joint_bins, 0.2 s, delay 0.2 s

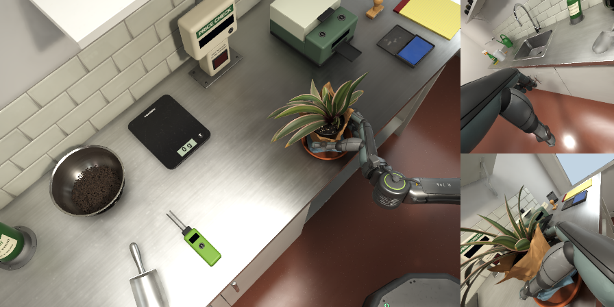R joints -11 12 105 -64 -69 162, 474 -566 992, 84 -48 -26, -50 -87 0, 114, tips 18 -13 147, 25 124 148, 4 125 149, -15 126 145, -33 122 123. L joints 36 15 99 11 -97 12, 729 266 1124, 0 0 -100, -100 0 0, 114, tips 18 13 147, 25 -124 148, 5 -124 149, -15 -125 145, -33 -123 122. Torso joints 940. Camera 655 -10 2009, 8 -42 -90, -100 -2 -8

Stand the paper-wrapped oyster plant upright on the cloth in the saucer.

127 127 130 127 128 128 255 128 128 128 128 128 128 128 128 128 128 128 128 128 128 128 128 128 128 128 128 128 255 128 128 128 128 128 128 128 128 128 128 128 128 128 128 128 128
